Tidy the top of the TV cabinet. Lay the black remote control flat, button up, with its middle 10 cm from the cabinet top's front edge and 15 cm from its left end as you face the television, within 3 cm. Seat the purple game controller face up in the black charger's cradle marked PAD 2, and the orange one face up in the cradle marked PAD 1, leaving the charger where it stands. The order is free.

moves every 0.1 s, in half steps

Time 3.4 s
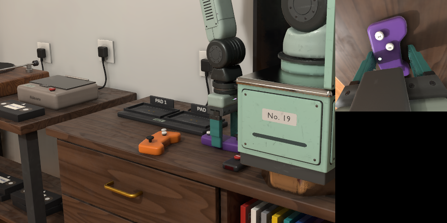C516 R537619589500600500568500573070e528479598

R500500500500500500490
R500500500500500500490
R500500500500500500490
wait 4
R500482500
R498464501
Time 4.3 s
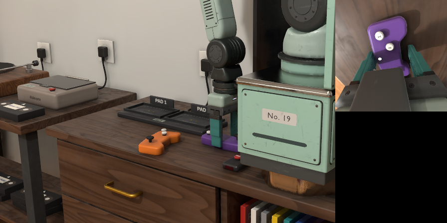C516 R537617589500600500568500573070e529478597

R496450505
R494442510
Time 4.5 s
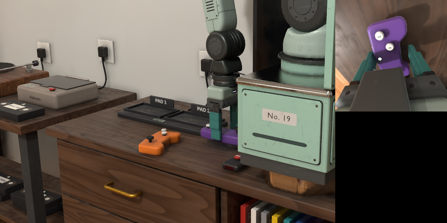C516 R536612589500600500568500573070e531472594

R492448518
R491464521
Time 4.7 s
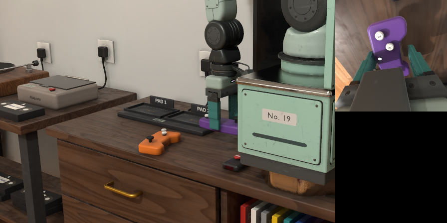C516 R535606591500600500568500574070e536465590

R495482515
hold
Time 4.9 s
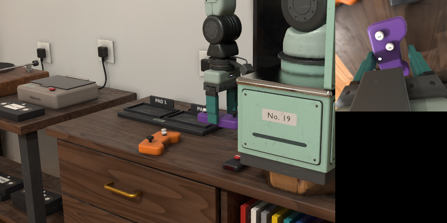C516 R535604593500600500568500573070e537464590

hold
hold
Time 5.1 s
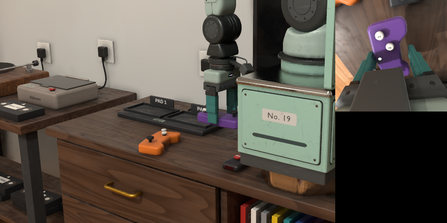C516 R535604593500600500568500573070e537464590

R492490509500508500500
R486484520500520500500
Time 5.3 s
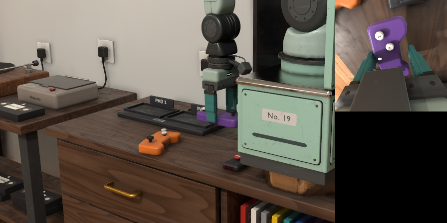C516 R534603594500600500571500570070e537464590

R482482529500534500500
R481482532500546500500
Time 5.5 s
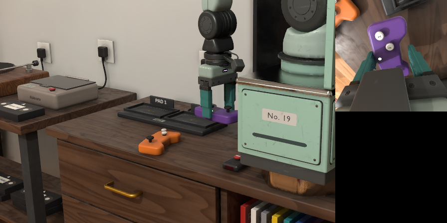C516 R531601598500600500583500556070e539462588

R481484532500558500500
R481486532500566500500
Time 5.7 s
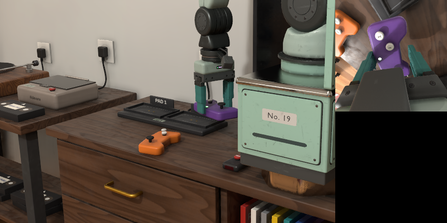C516 R530600601500600500592500540070e539461588

R479490531500568500500
R480494530503568501500
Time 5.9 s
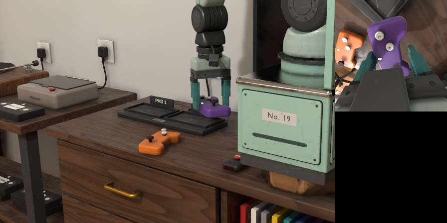C516 R527599604500600500599500515070e538461587

R483496526503568501500
R484496525500568500500
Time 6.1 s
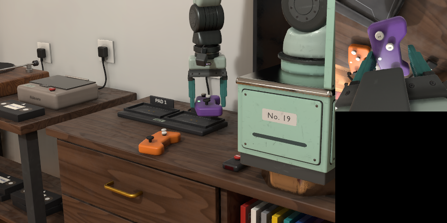C516 R525599607500600500599500489070e536461586

R483498526500570500500
R484500525500570500500
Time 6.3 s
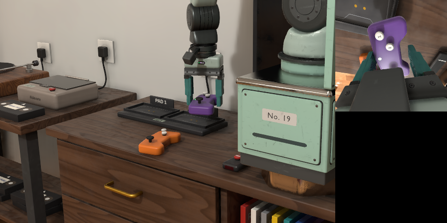C516 R524599609500600500593500463070e533462585

R485500522500568500500
R486498524501568502500
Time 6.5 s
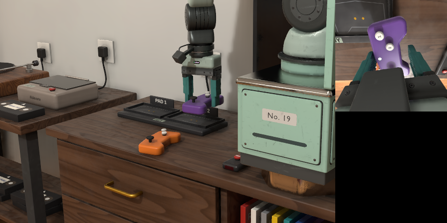C516 R522599612500600500581500441070e530464583

R487498526501568502500
R487498526500568500500
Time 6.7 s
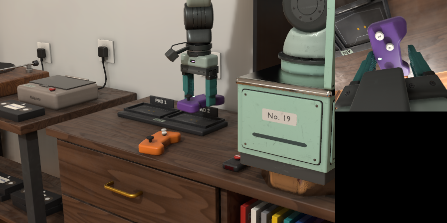C516 R521599615500600500563500422070e528465582

R484498528500570500500
R481498527500568500500
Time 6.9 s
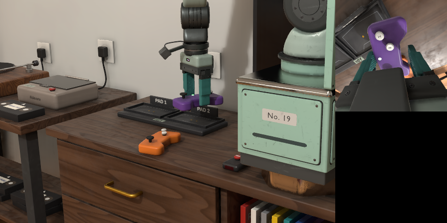C516 R519598618500600500540500408070e524467581

R482500529500566500500
R484502528502566499500
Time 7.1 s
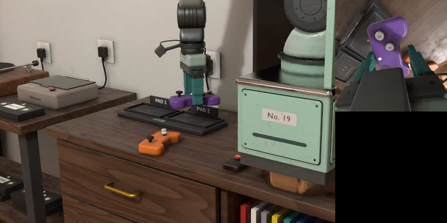C516 R517599621500600500516500401070e520469579

R485502530502568499500
R485502530500568500500
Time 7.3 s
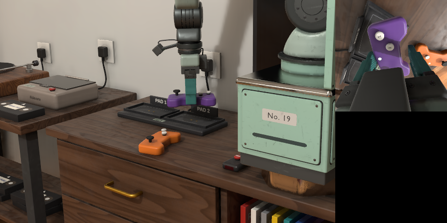C516 R515599625500600500483500401070e515474577

R488508532501568502500
R493514532501566502500
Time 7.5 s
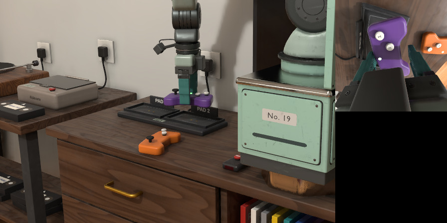C516 R514600627500600500465500406070e514476577

R498518529500558500500
R503518526500550500500
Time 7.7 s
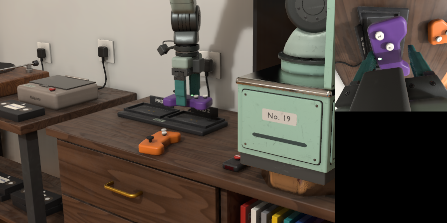C516 R514602631500600500446500416070e511480578

R507516519500538500500
R508514514500526500500
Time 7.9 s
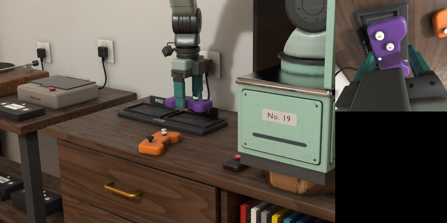C516 R515604632500600500436500423070e510483580

R507508508
R504502502500504500500
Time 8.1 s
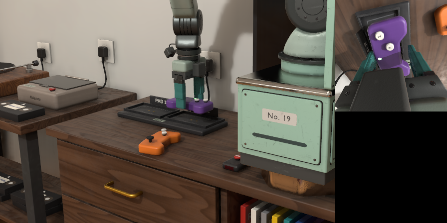C516 R515605633500600500433500425070e510484580

R500498500
hold
R500500500
